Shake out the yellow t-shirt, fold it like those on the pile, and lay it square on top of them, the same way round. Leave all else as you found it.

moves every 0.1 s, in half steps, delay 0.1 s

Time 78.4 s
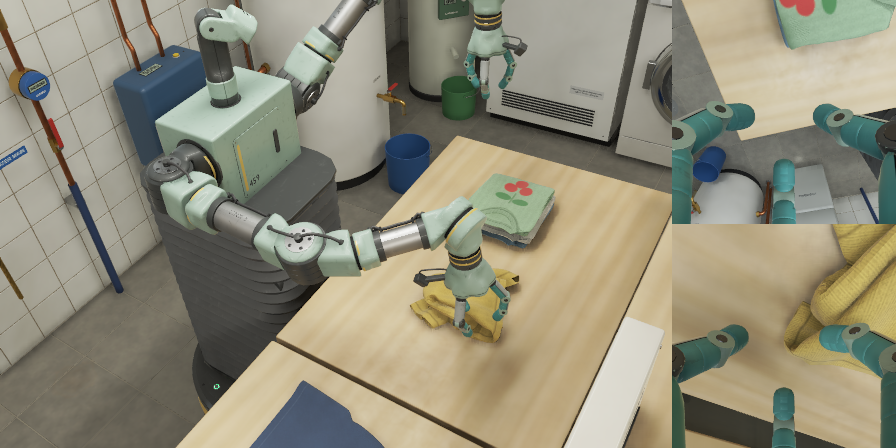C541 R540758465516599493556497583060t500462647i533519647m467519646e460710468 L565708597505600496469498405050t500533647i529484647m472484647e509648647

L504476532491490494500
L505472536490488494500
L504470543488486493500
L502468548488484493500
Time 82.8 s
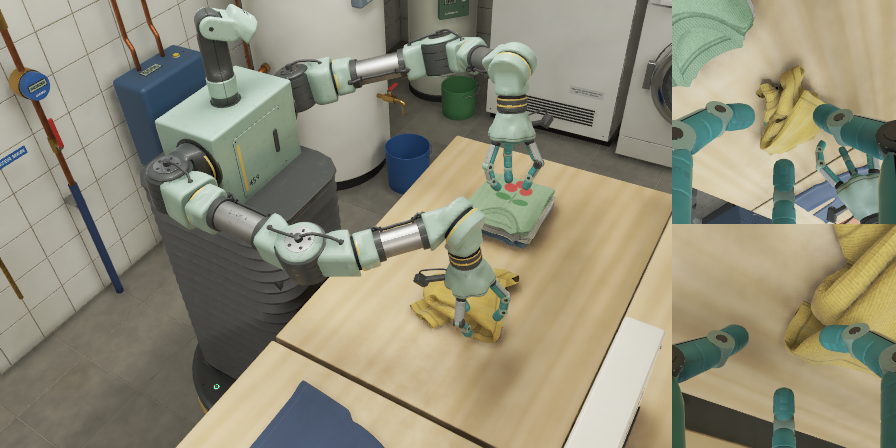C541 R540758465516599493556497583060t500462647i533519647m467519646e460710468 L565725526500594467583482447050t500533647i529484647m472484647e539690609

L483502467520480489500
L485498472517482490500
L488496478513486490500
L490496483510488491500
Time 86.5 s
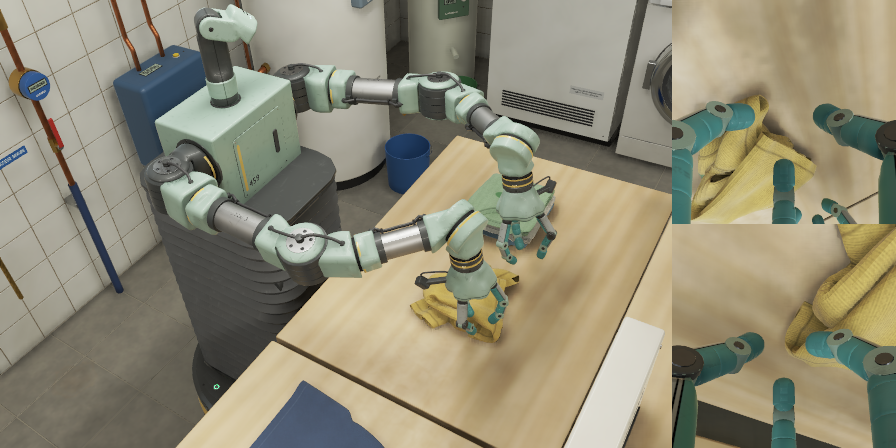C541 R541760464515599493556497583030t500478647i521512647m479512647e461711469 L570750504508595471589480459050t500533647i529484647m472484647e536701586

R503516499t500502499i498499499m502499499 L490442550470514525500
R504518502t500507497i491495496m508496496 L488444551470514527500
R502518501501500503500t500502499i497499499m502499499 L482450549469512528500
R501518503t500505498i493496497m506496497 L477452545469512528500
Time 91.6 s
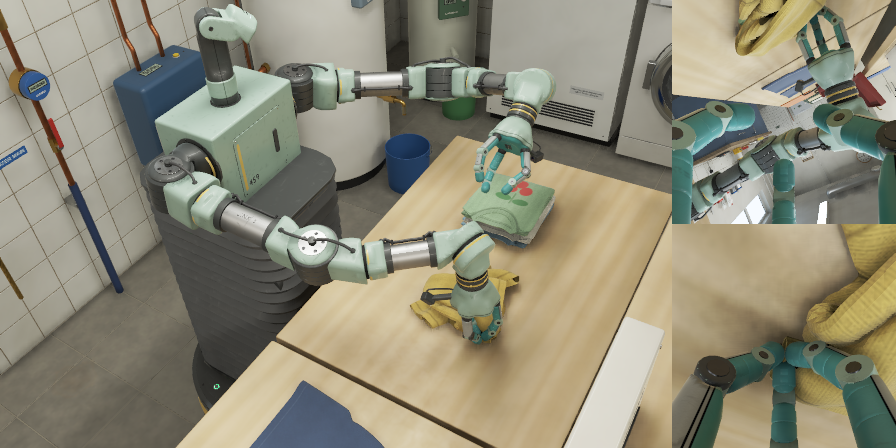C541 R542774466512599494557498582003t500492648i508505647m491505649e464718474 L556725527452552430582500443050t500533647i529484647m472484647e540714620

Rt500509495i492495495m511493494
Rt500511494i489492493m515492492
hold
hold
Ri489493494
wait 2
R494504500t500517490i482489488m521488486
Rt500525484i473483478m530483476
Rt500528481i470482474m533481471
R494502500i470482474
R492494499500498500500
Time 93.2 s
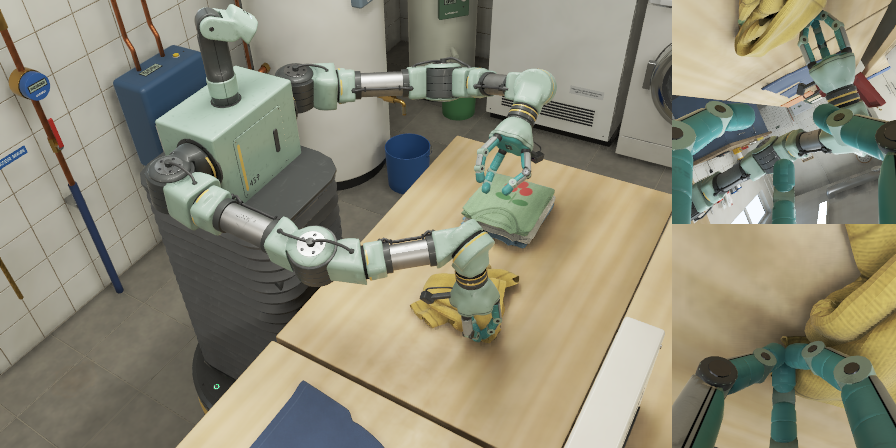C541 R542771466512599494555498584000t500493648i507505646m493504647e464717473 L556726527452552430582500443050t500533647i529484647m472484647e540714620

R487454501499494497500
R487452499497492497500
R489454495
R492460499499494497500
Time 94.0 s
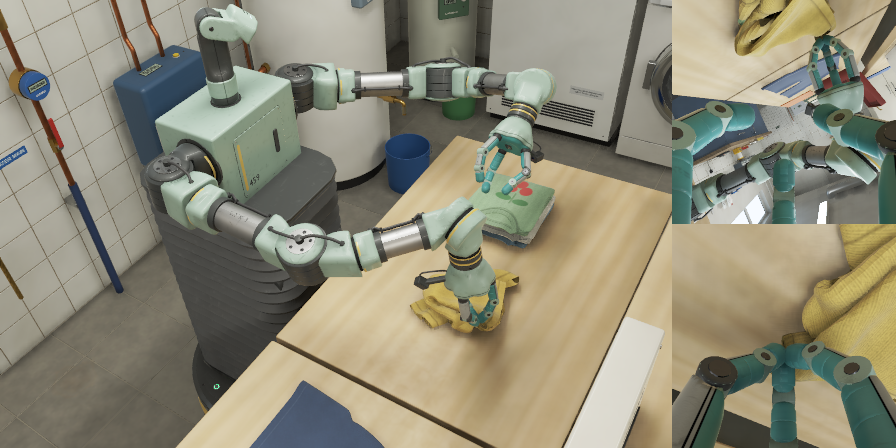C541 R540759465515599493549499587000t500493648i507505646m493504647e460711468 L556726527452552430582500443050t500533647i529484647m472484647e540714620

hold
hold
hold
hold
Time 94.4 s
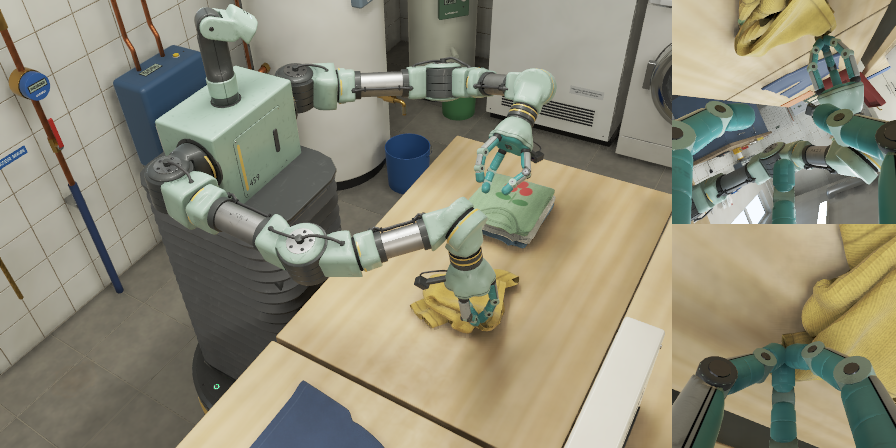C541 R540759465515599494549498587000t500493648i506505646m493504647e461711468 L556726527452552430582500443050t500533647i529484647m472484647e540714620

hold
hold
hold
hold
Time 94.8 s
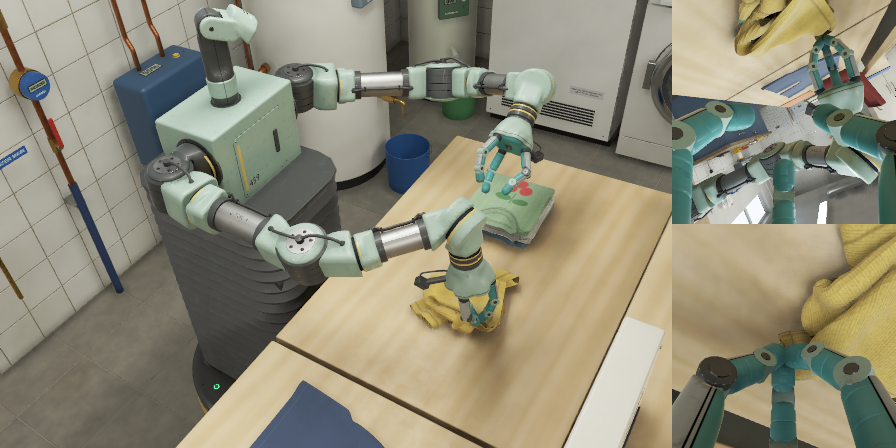C541 R540759465515599494549498587000t500493648i507505646m493503647e461711468 L556726527452552430582500443050t500533647i529484647m472484647e540714620

hold
hold
hold
hold
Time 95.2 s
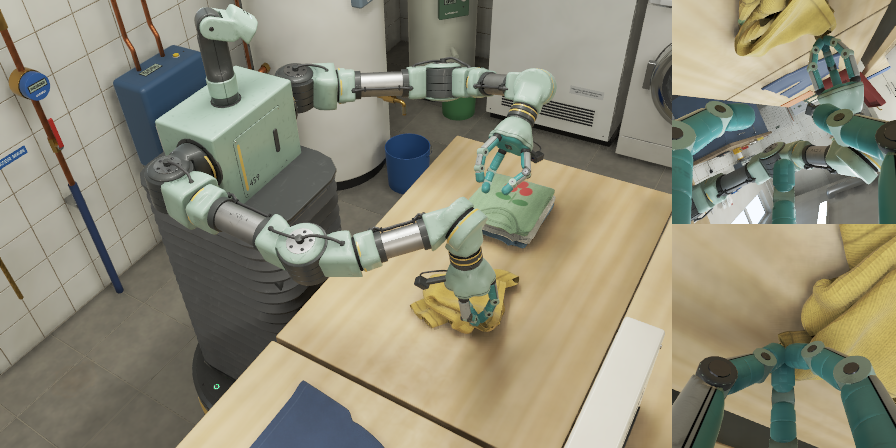C541 R540759465515599494549498587000t500493648i507504646m493503647e461711468 L556726527452552430582500443050t500533647i529484647m472484647e540714620

hold
hold
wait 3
R494486504499496497500
R493474508497492497500
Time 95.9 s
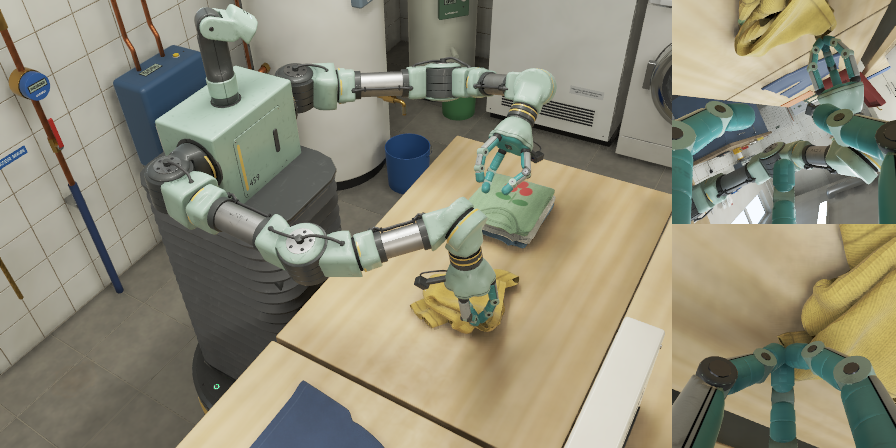C541 R540759465515599493549498587000t500494647i507505646m493503647e461711468 L556726527452552430582500443050t500533647i529484647m472484647e540714620

R494464510495488496500
R492460514493486495500
R492456514494484493500
R490452513492482493500
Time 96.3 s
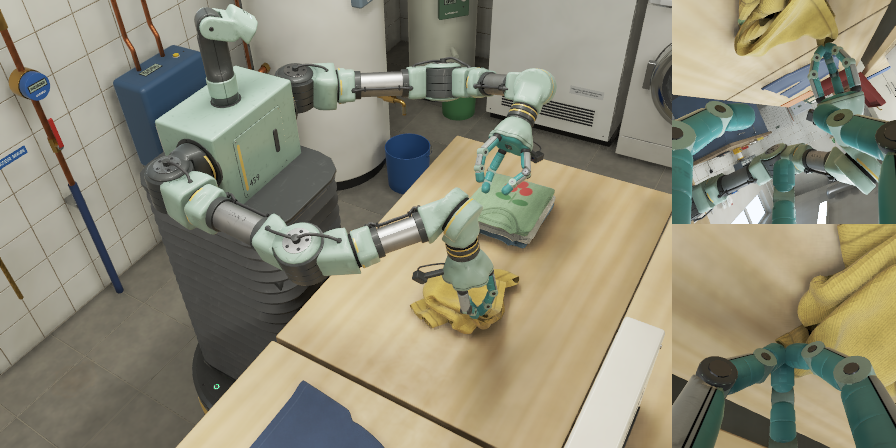C541 R539754467518598492543500590000t500494647i507505646m493503647e459709467 L556726527452552430582500443050t500533647i529484647m472484647e540714620

R492448514492482493500
R492442514492480493500
R491436516492478493500
R488432514492478493500
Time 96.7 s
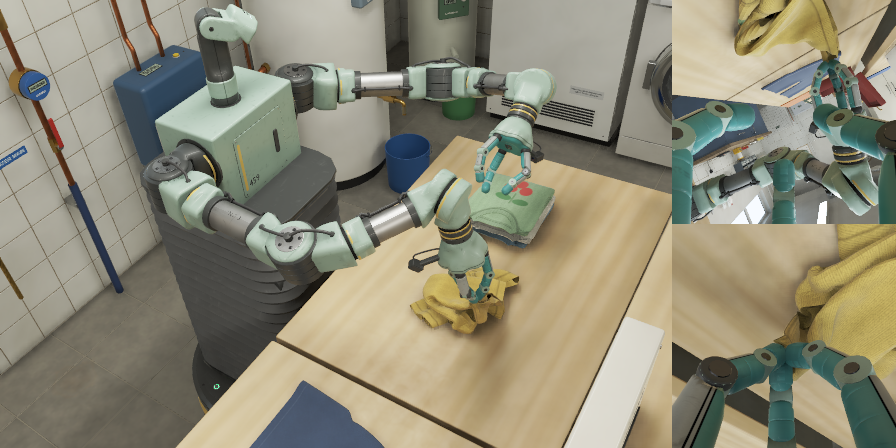C541 R539745469523597489533503595000t500494647i507505646m494501646e457705464 L556726527452552430582500443050t500533647i529484647m472484647e540714620

R488428514490476492500m532484473
R486428514490476492500
R484426513490474492500
R482426512490474492500
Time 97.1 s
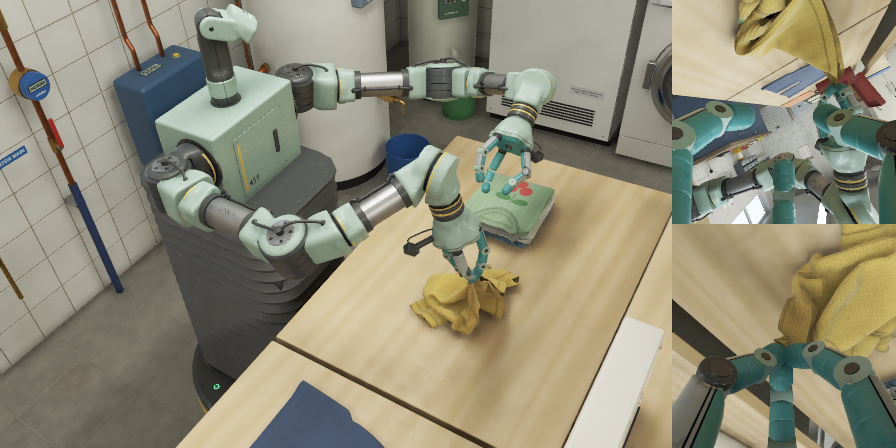C541 R537733472530595488519507598000t500494647i507505646m494501647e455699462 L556726527452552430582500443050t500533647i529484647m472484647e540714620

R480422511489474491500
R478422511487474490500
R478420511485476490500
R478422511483478489500
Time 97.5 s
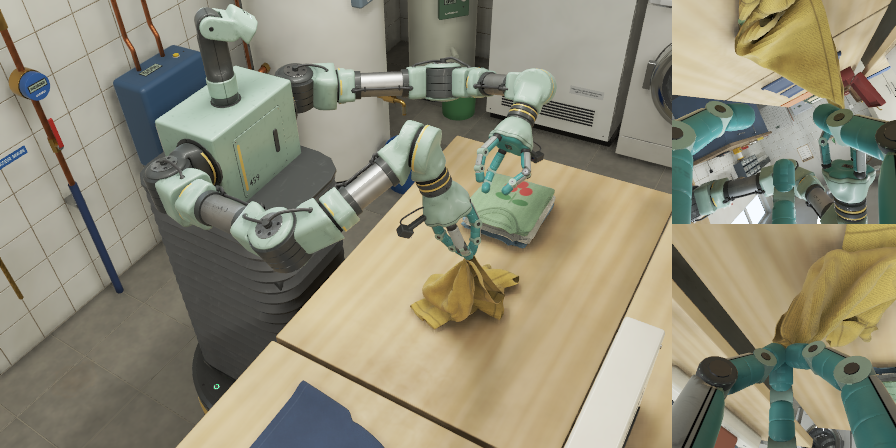C541 R535719474537592487503513599000t500493648i507505646m494501647e452693460 L556726527452552430582500443050t500533647i529484647m472484647e540714620

R479420513483478489500
R479420513483478489500
R478418512484478487500
R478416512482478486500
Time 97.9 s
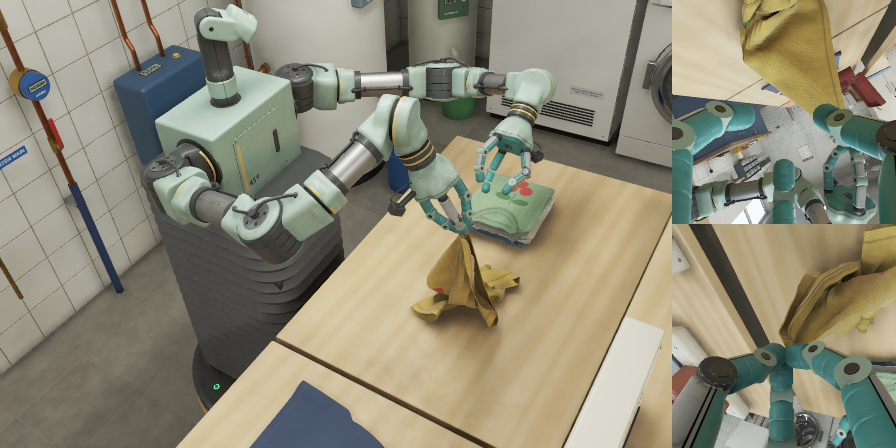C541 R532705476545587483490524597000t500493648i507505646m494501647e448686459 L556726527452552430582500443050t500533647i529484647m472484647e540714620

R476416512481478488500
R475418509483478489500
R475422507483480489500
R478426506483480489500
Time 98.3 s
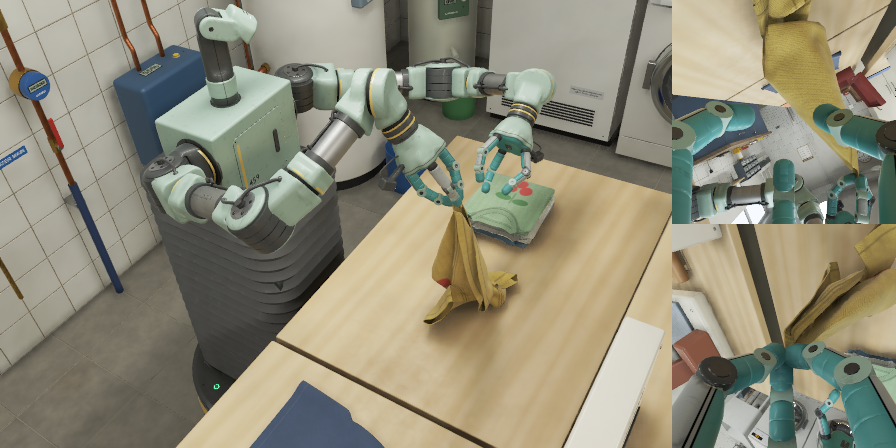C541 R528691478555581480479536591000t500493648i507505646m494501647e445679459 L556726527452552430582500443050t500533647i529484647m472484647e540714620

R478426511483480489500
R478428511485480490500
R479428513485482490500
R480432511487484490500
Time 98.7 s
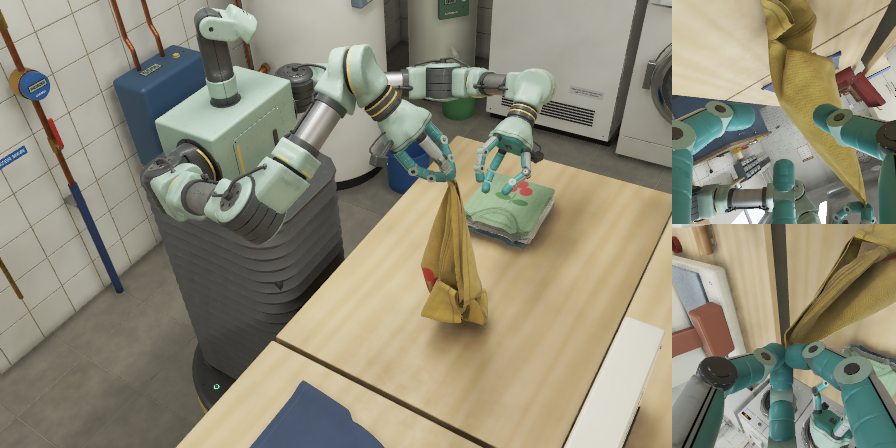C541 R525677480562575480471547584000t500493648i507505646m494501647e442674459 L556726527452552430582500443050t500533647i529484647m472484647e540714620

R482436512487484490500
R481440510489484491500e503488508
R481444505489486491500
R481448505490488492500
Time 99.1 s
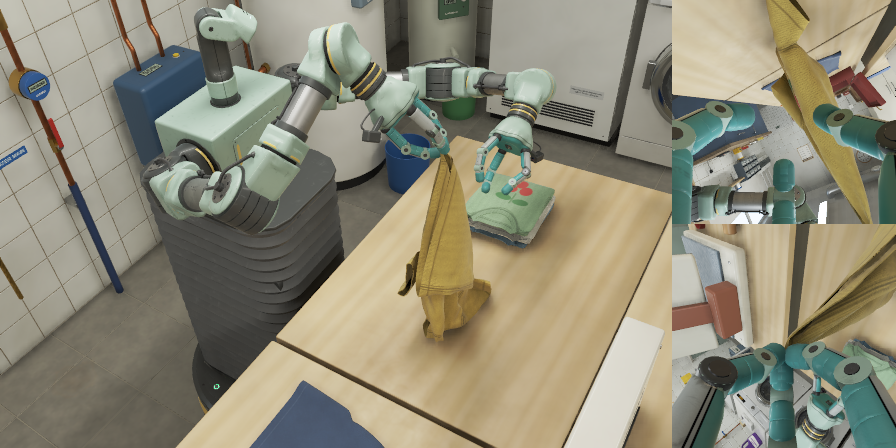C541 R523666482569570480466555576000t500493648i507505646m494501647e440670460 L556726527452552430582500443050t500533647i529484647m472484647e540714620

R481454503490490494500
R483460504491490494500
R488472502
hold
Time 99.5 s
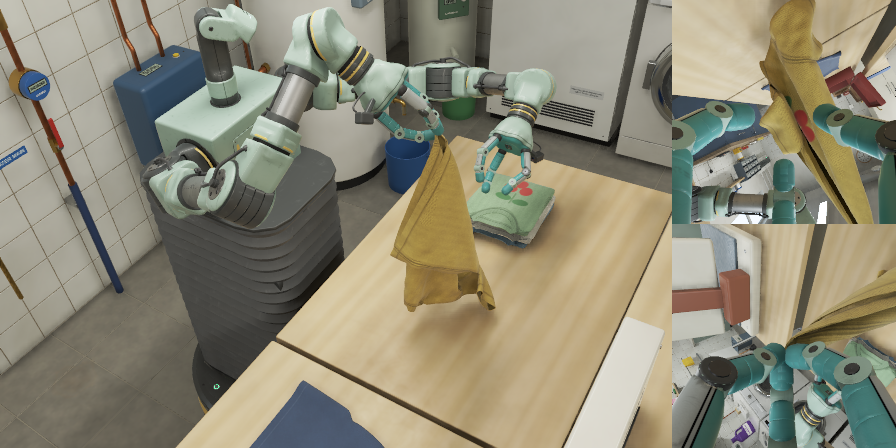C541 R520658483573566481463561570000t500493648i507505646m494501647e439667460 L556726527452552430582500443050t500533647i529484647m472484647e540714620

hold
hold
R496498500
hold
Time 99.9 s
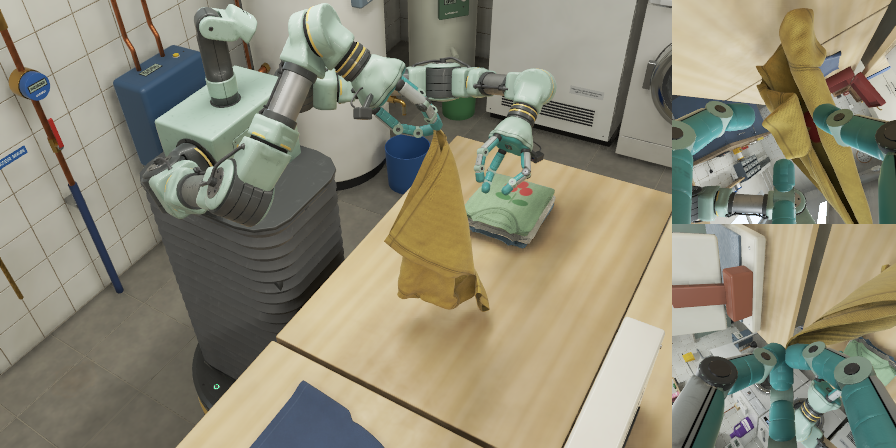C541 R520656483574565482463562569000t500493648i507505646m494501647e439667461 L556726527452552430582500443050t500533647i529484647m472484647e540714620

hold
hold
R496498498
hold
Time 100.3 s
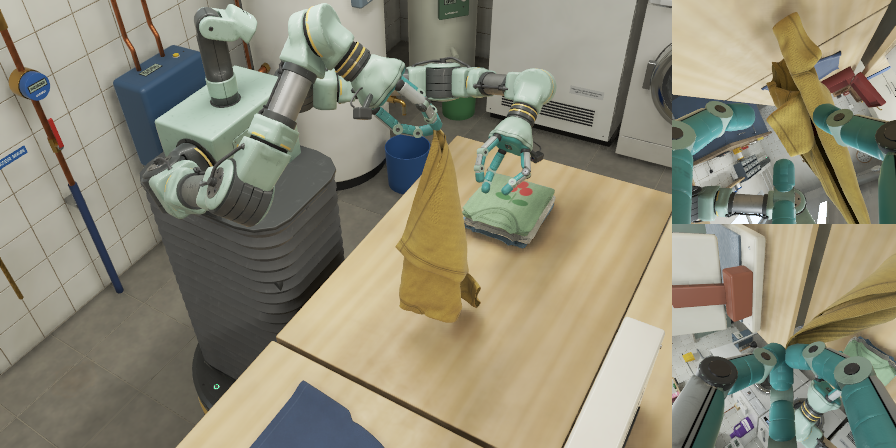C541 R520656483574565482463562569000t500493648i507505646m494501647e439667460 L556726527452552430582500443050t500533647i529484647m472484647e540714620

hold
hold
hold
hold
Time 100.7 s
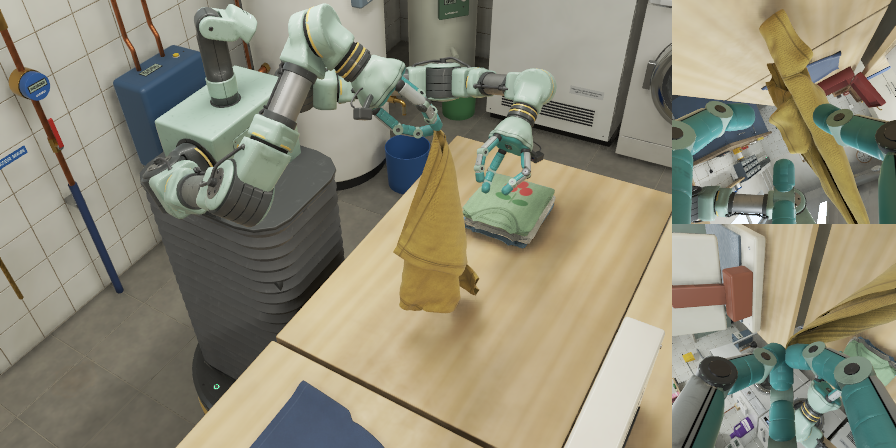C541 R520656483574565482463562569000t500493648i507505646m494501647e439667460 L556726527452552430582500443050t500533647i529484647m472484647e540714620

hold
hold
hold
hold
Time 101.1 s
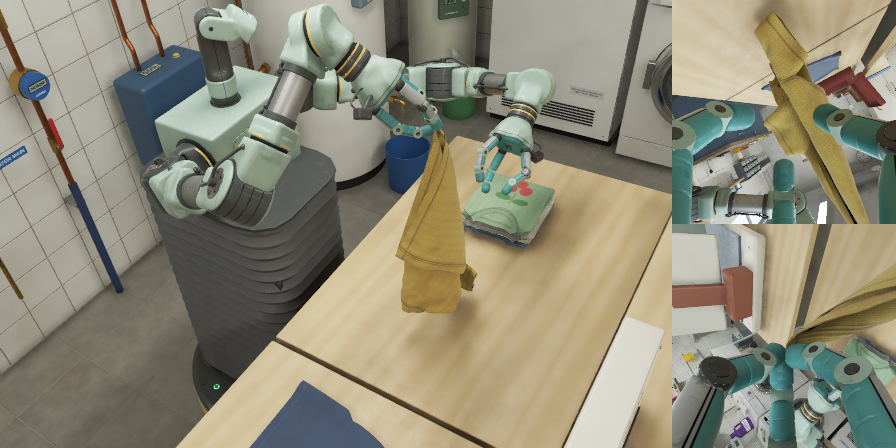C541 R520656483574565482463562569000t500493648i507505646m494501647e439667460 L556726527452552430582500443050t500533647i529484647m472484647e540714620

hold
hold
hold
hold
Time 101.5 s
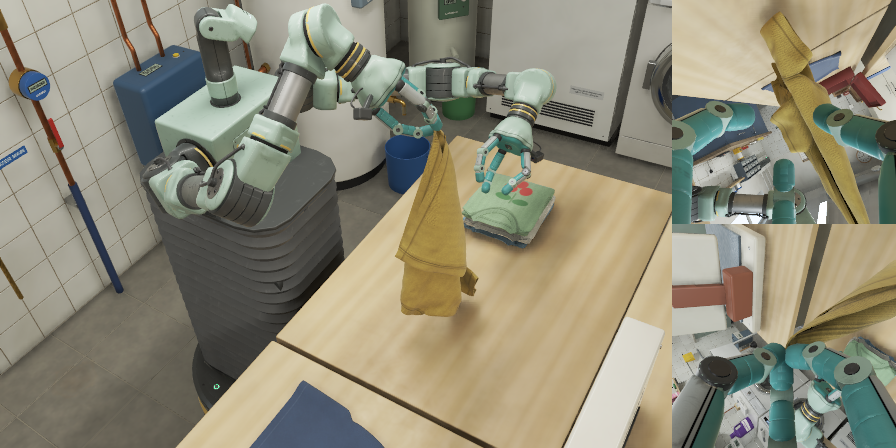C541 R520656483574565482463562569000t500493648i507505646m494501647e439667460 L556726527452552430582500443050t500533647i529484647m472484647e540714620

hold
hold
hold
hold
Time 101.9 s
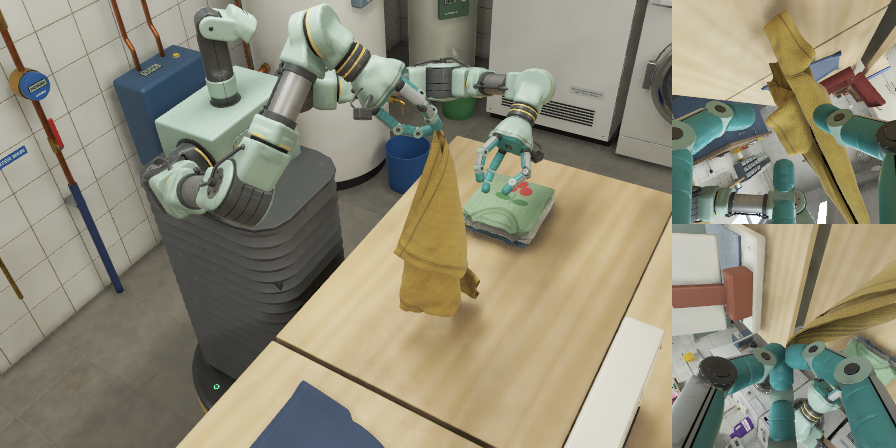C541 R520656483574565482463562569000t500493648i507505646m494501647e439667460 L556726527452552430582500443050t500533647i529484647m472484647e540714620

hold
hold
hold
hold
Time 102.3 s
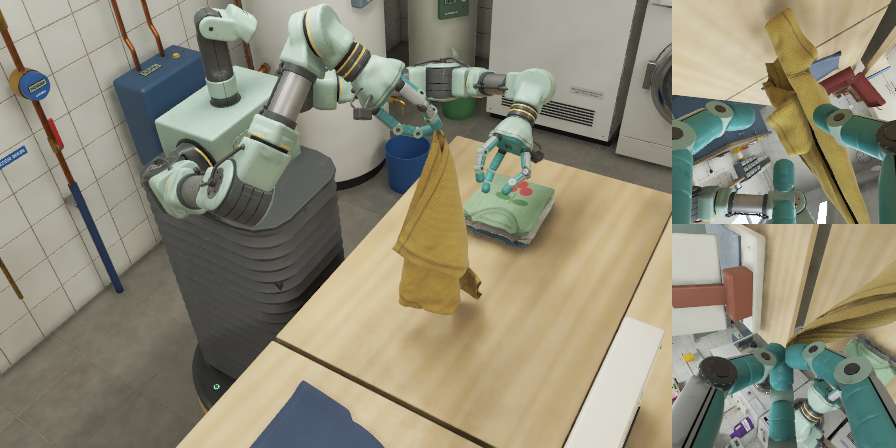C541 R520656483574565482463562569000t500493648i507505646m494501647e439667460 L556726527452552430582500443050t500533647i529484647m472484647e540714620

L496496500
R496496498503504497500 L491494501501496498500
R497496497508508497500 L487490499501492498500
R497496497513512495500 L485488500501490498500
R500496496517514496500 L483486500500488500500
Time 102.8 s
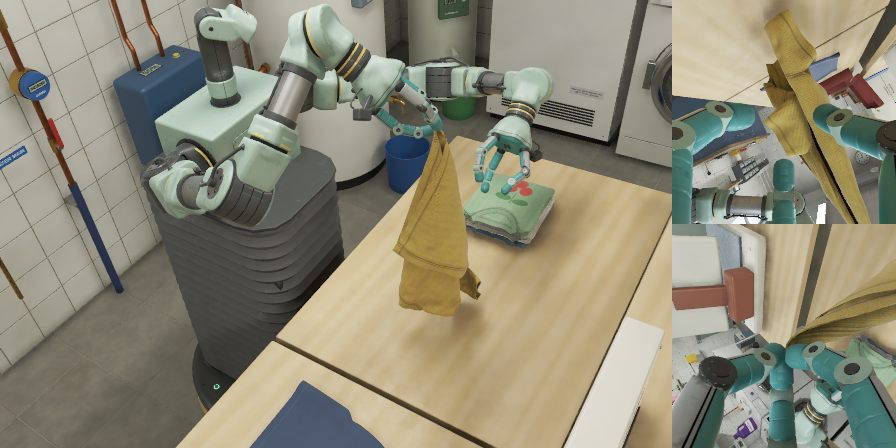C541 R520656482574565481465561571000t500493648i507505646m494501647e439667460 L555725527454553429583499445050t500533647i529484647m472484647e540715621

R503496497519516495500 L483486500502486501500
R506498496522516494500 L479486498502486501500
R506498496522518494500 L477484497502486501500
R505500493523520492500 L476482496500484500500
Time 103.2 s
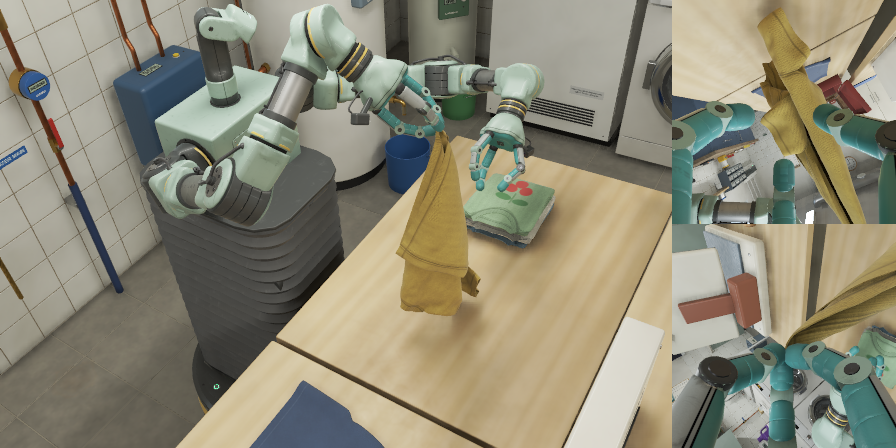C541 R521656482574565482473553580000t500493648i507505646m494501647e438666460 L553723527459554426588500452050t500533647i529484647m472484647e540716625

R503498493525522493500 L474480496501482498500
R502498494525522491500 L472480495501482498500
R505498493527524492500 L471480492503480499500
R505498493527524492500 L469480492502480501500
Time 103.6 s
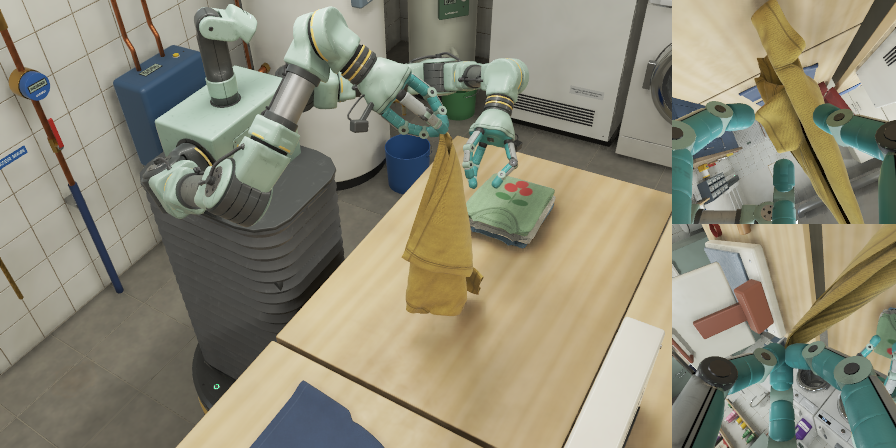C541 R522656481574564482487541590000t500493648i507505646m494501647e438666460 L549720526468554422592500462050t500533647i529484647m472484647e539716629

R506498491529524492500 L469482492502480501500
R505498493529524492500 L469482492501480498500
R505498493530526491500 L468484489501480498500
R505498493530526491500m532484472 L466482488501480498500
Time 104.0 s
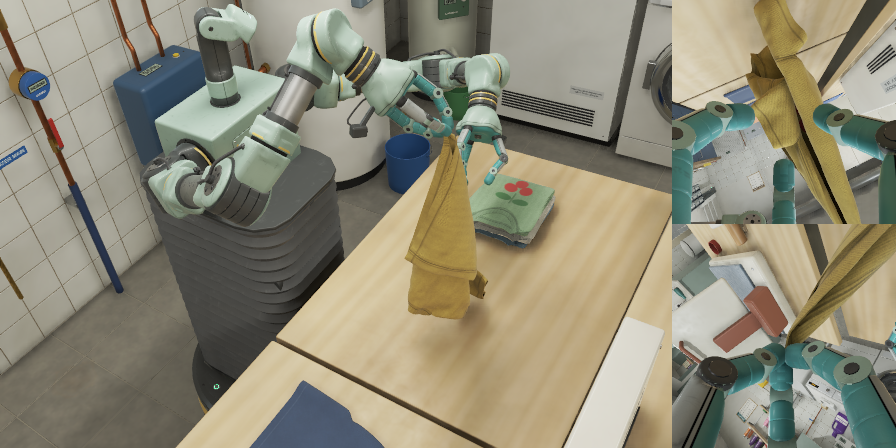C541 R524656480575564482502525597000t500493648i507505646m494501647e438666460 L545718524478555420596500474050t500533647i529484647m472484647e538715632

R506498491530526491500 L464482488500480500500
R507498492530524491500 L462482487500478500500
R506498491529524492500 L462484487500478500500
R505498493529524492500 L463486485502480501500
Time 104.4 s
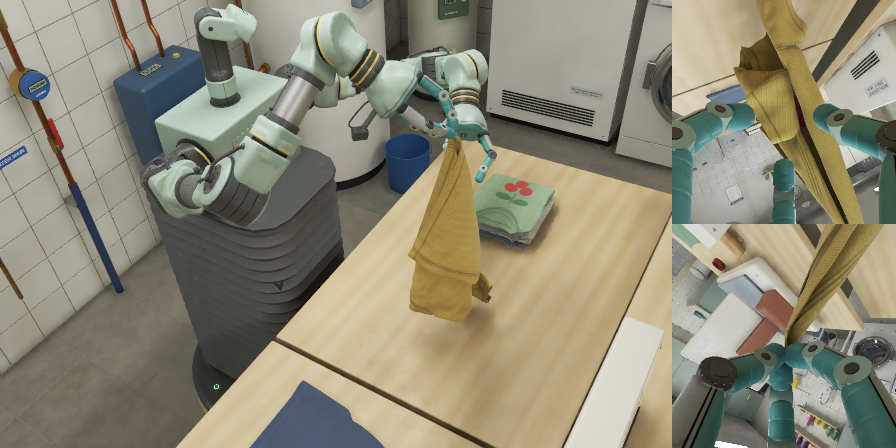C541 R526657478575563482519506598000t500494647i507505646m494501647e438666460 L539715522489555418599500486050t500533647i529484647m472484647e538714633

R505498493527524492500 L464486483502480501500
R505498493527522492500 L462488482502482501500
R503498493527522492500 L462490482500482500500
R502498494525522493500e510508502 L464492481500482500500
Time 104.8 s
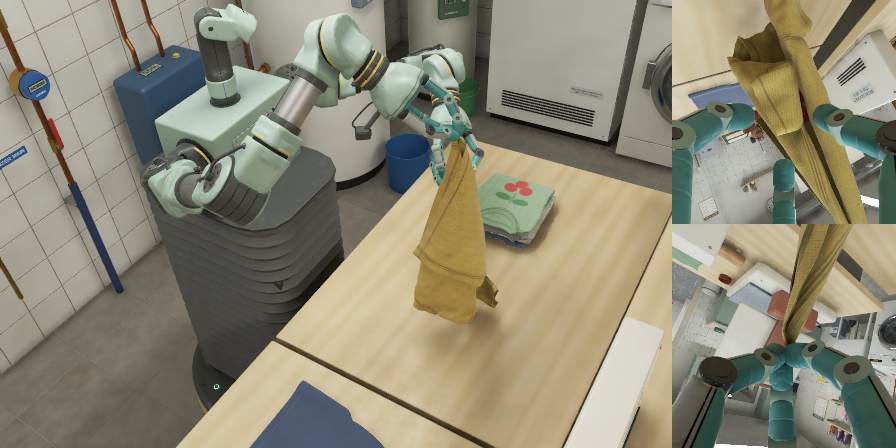C541 R528657477576563482533487593000t500494648i507504646m494501647e438665460 L533713519499556417600500499050t500533647i529484647m472484647e539711630

R504498495522520494500 L466494482501484498500
R505498498522518494500 L466494484503484499500
R504498495520516493500 L469494487502486501500
R503498497517516494500 L470494488500486500500
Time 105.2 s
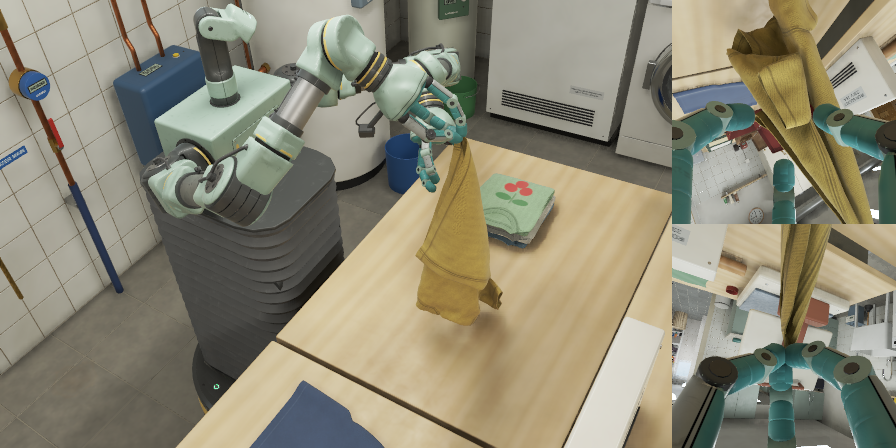C541 R529657476576563481544472585000t500494647i507505646m493501647e438666461 L528712516508557418600500510050t500533647i529484647m472484647e540708625

R502496496515514495500 L475494488500488500500
R501496498514512497500 L477494488500490500500
hold
hold
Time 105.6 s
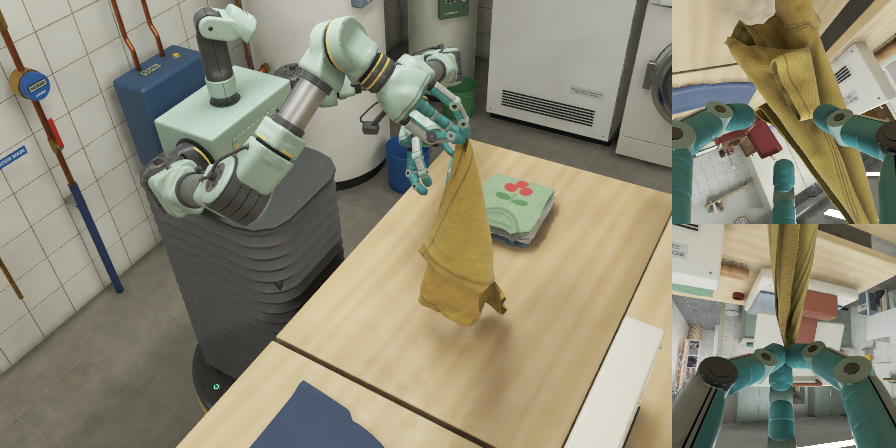C541 R530657475576562481551462577000t500494647i507505646m493501647e439665461 L523712514515557419598500518050t500533647i529484647m472484647e540705620

hold
hold
hold
hold
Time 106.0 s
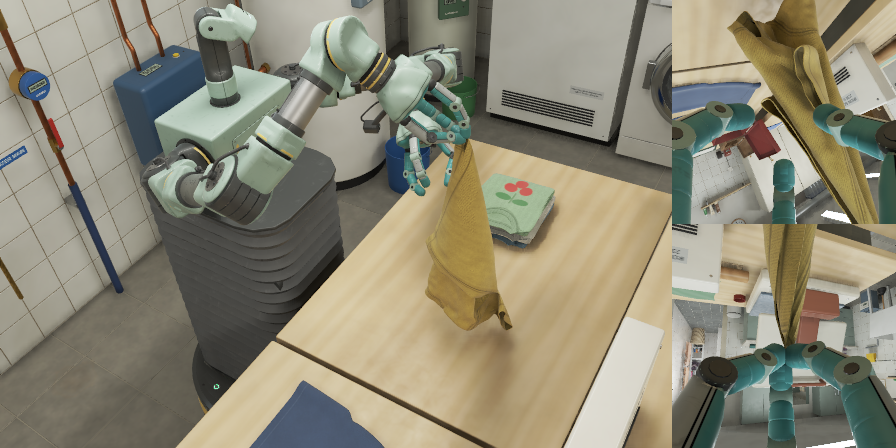C541 R530657475576562481551461576000t500494647i507505646m493501647e439665461 L523712513515557419598500518050t500533647i529484647m472484647e540705620

hold
hold
hold
hold
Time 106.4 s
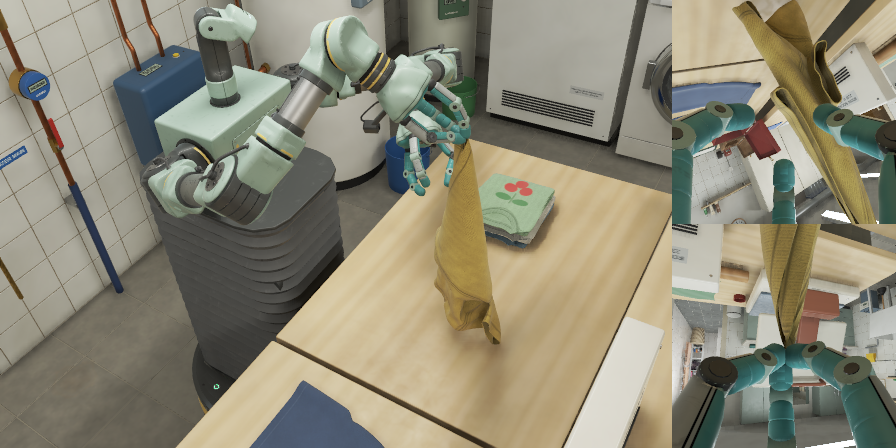C541 R530657475576562481551461576000t500494647i507505646m493501647e439665461 L523712513515557419598500518050t500533647i529484647m472484647e540705620

hold
hold
hold
hold
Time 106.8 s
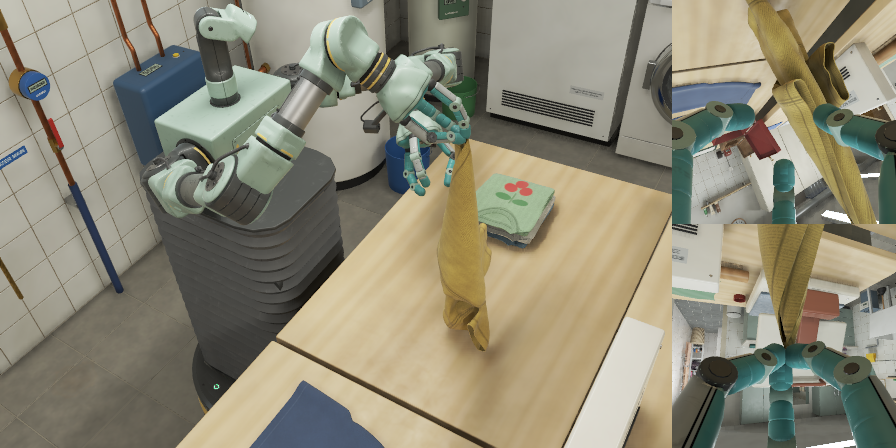C541 R530657475576562481551461576000t500494647i507505646m493501647e439665461 L523712513515557419598500518050t500533647i529484647m472484647e540705620

hold
hold
hold
hold
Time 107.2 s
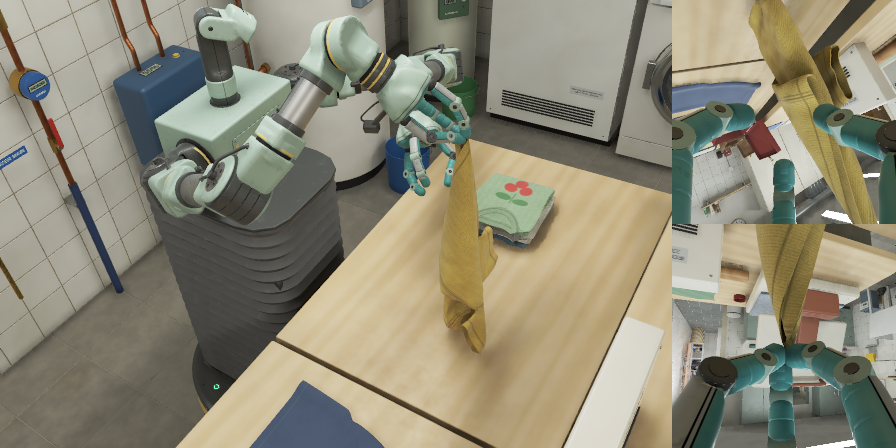C541 R530657475576562481551461576000t500494647i507505646m493501647e439665461 L523712513515557419598500518050t500533647i529484647m472484647e540705620

hold
hold
hold
hold
hold
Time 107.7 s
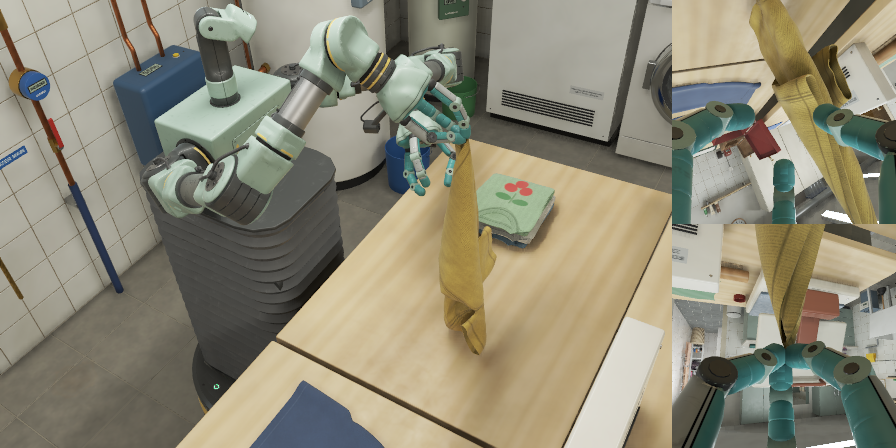C541 R530657475576562481551461576000t500494647i507505646m493501647e439665461 L523712513515557419598500518050t500533647i529484647m472484647e540705620

hold
hold
hold
hold
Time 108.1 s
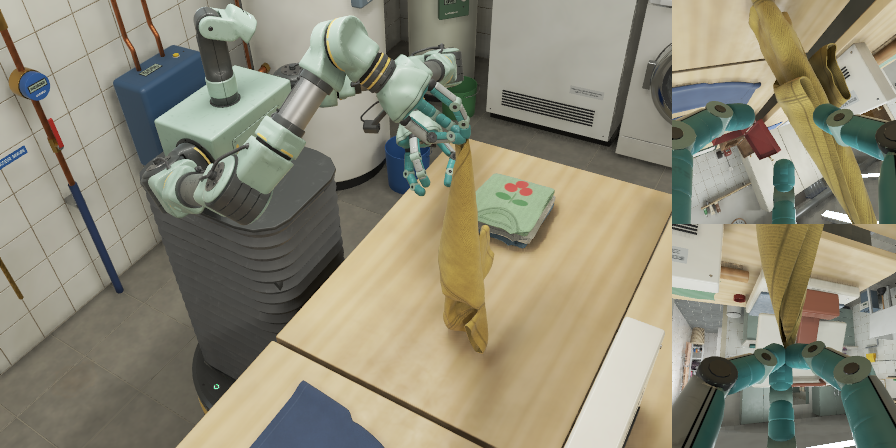C541 R530657475576562481551461576000t500494647i507505646m493501647e439665461 L523712513515557419598500518050t500533647i529484647m472484647e540705620

hold
hold
hold
hold
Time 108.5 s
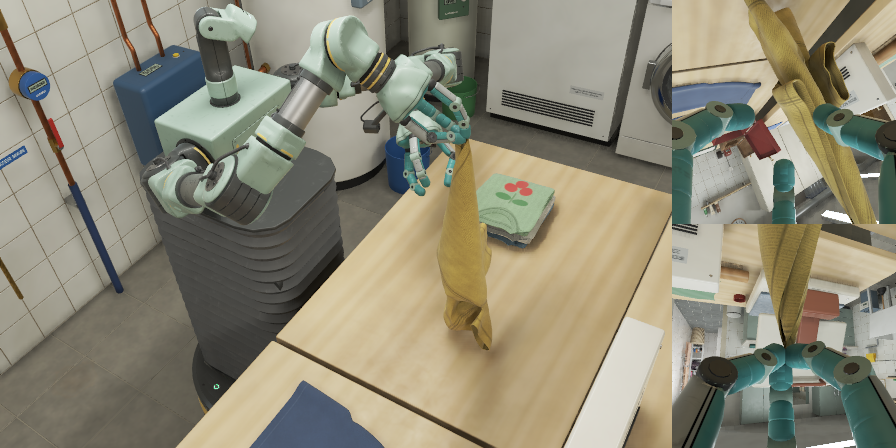C541 R530657475576562481551461576000t500494647i507505646m493501647e439665461 L523712513515557419598500518050t500533647i529484647m472484647e540705620

hold
hold
hold
hold
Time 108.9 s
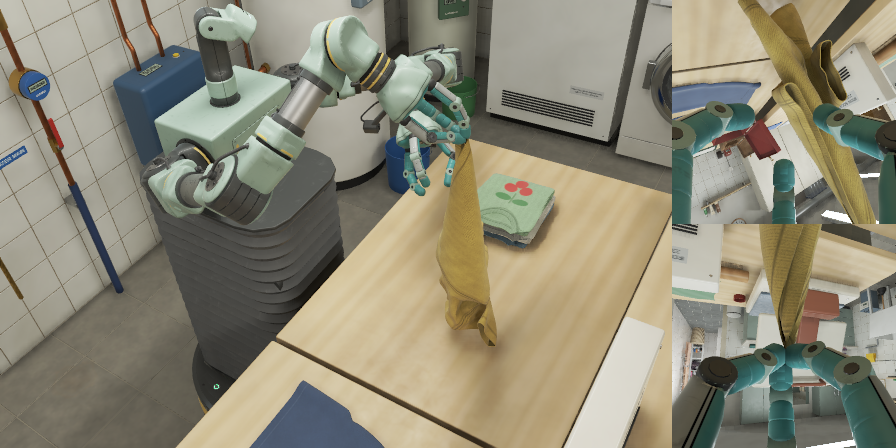C541 R530657475576562481551461576000t500494647i507505646m493501647e439665461 L523712513515557419598500518050t500533647i529484647m472484647e540705620

hold
hold
hold
hold
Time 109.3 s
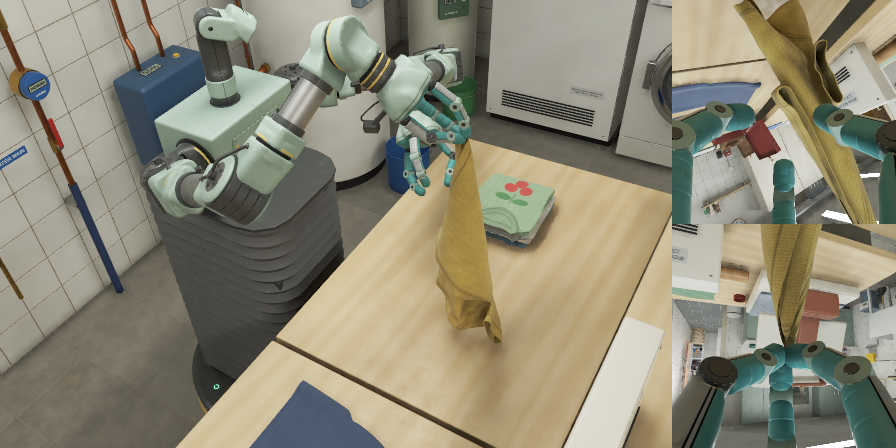C541 R530657475576562481551461576000t500494647i507505646m493501647e439665461 L523712513515557419598500518050t500533647i529484647m472484647e540705620

hold
hold
hold
hold
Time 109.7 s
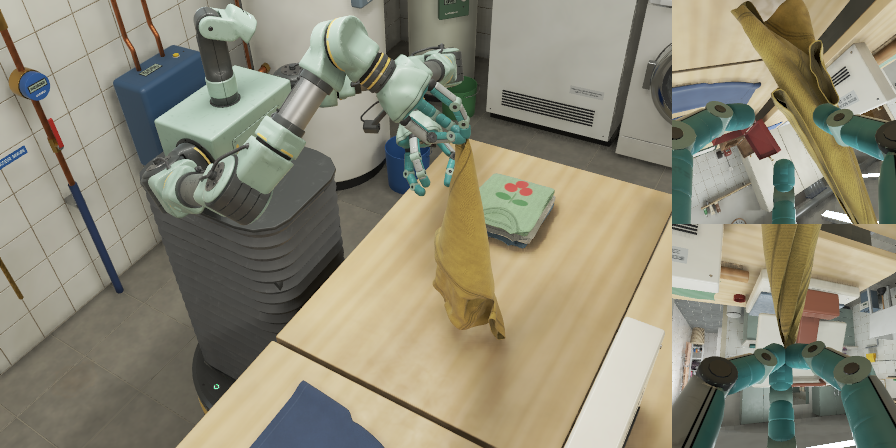C541 R530657475576562481551461576000t500494647i507505646m493501647e439665461 L523712513515557419598500518050t500533647i529484647m472484647e540705620

hold
hold
hold
hold
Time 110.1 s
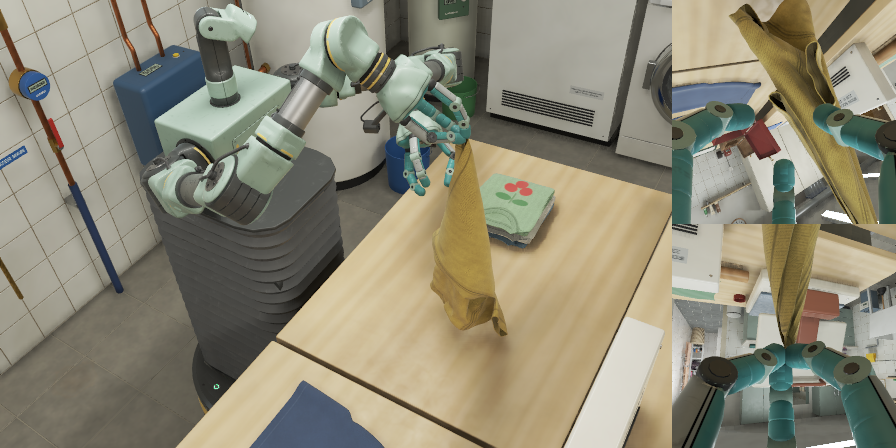C541 R530657475576562481551461576000t500494647i507505646m493501647e439665461 L523712513515557419598500518050t500533647i529484647m472484647e540705620

hold
hold
hold
hold
